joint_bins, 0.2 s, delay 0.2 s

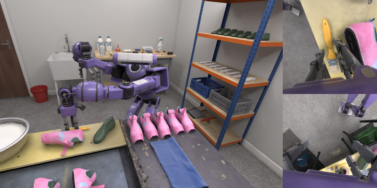R joints 129 103 -52 125 -55 111 -119, 413 -263 214, 0 0 -100, 0 100 0, 128. L joints 130 22 -72 44 89 -96 2, 725 -119 31, 0 0 -100, 75 66 0, 39. Torso joints 269. Camera 1222 578 663, -81 -38 -45, -45 89 5

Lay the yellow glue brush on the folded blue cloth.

127 129 128 128 128 127 127 255 124 146 125 160 134 129 139 78 128
